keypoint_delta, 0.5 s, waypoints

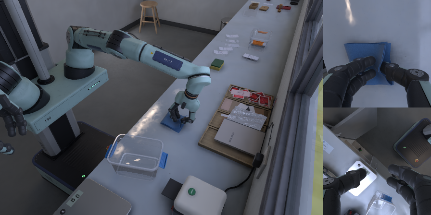R -430 479 395, 0 100 0, -18 0 98, 44, tips 0 -34 176, 15 32 178, -15 32 178. L 84 741 735, -21 97 15, 80 26 -54, 5, tips 0 15 176, 15 -12 177, -15 -13 177. Camera 773, 0 67 74, 100 0 0

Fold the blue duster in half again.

R500500500500500496499500505t500500500i500501500m500500500 L502496500548511467472495518t500524501i500476500m500477500
